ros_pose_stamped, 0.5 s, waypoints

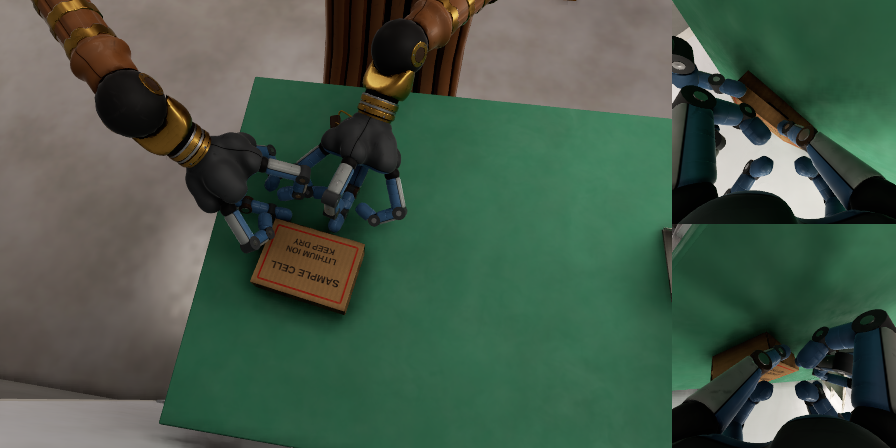R 560 -140 43, 9 59 -80, -20 80 57, 15, tips 0 0 178, 34 0 133, 0 35 132, -34 0 132. L 565 -52 44, 77 -24 -60, -57 17 -80, 14, tips 0 0 178, 34 0 132, 0 -34 132, -34 0 132. Base. Camera 832 14 708, -37 -9 -93, -16 99 -3
right_pose: {position: {x: 0.5602, y: -0.1404, z: 0.0432}, orientation: {x: -0.082, y: 0.945, z: 0.307, w: 0.076}}
right_gripper: {position: 0.0149}
right_thumb: {thumb_x: 0.0000, thumb_y: 0.0001, thumb_z: 0.1784}
right_index: {index_x: 0.0342, index_y: 0.0003, index_z: 0.1326}
right_middle: {middle_x: 0.0001, middle_y: 0.0346, middle_z: 0.1320}
right_ring: {ring_x: -0.0343, ring_y: 0.0001, ring_z: 0.1319}
left_pose: {position: {x: 0.5655, y: -0.0517, z: 0.0440}, orientation: {x: -0.534, y: 0.716, z: -0.362, w: 0.265}}
left_gripper: {position: 0.0141}
left_thumb: {thumb_x: 0.0000, thumb_y: -0.0001, thumb_z: 0.1783}
left_index: {index_x: 0.0340, index_y: -0.0003, index_z: 0.1319}
left_middle: {middle_x: 0.0000, middle_y: -0.0338, middle_z: 0.1324}
left_ring: {ring_x: -0.0338, ring_y: -0.0002, ring_z: 0.1321}
base: {forward: 0.0000, left: 0.0000, turn_left: 0.000}

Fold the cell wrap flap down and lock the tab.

right_pose: {position: {x: 0.5619, y: -0.1407, z: 0.0422}, orientation: {x: -0.081, y: 0.946, z: 0.306, w: 0.076}}
right_gripper: {position: 0.0203}
right_thumb: {thumb_x: 0.0000, thumb_y: -0.0057, thumb_z: 0.1813}
right_index: {index_x: 0.0343, index_y: 0.0003, index_z: 0.1325}
right_middle: {middle_x: 0.0001, middle_y: 0.0348, middle_z: 0.1322}
right_ring: {ring_x: -0.0341, ring_y: 0.0005, ring_z: 0.1327}
left_pose: {position: {x: 0.5678, y: -0.0516, z: 0.0389}, orientation: {x: -0.534, y: 0.716, z: -0.362, w: 0.265}}
left_gripper: {position: 0.0140}
left_thumb: {thumb_x: 0.0000, thumb_y: -0.0002, thumb_z: 0.1785}
left_index: {index_x: 0.0347, index_y: -0.0003, index_z: 0.1319}
left_middle: {middle_x: 0.0001, middle_y: -0.0339, middle_z: 0.1323}
left_ring: {ring_x: -0.0339, ring_y: -0.0002, ring_z: 0.1320}
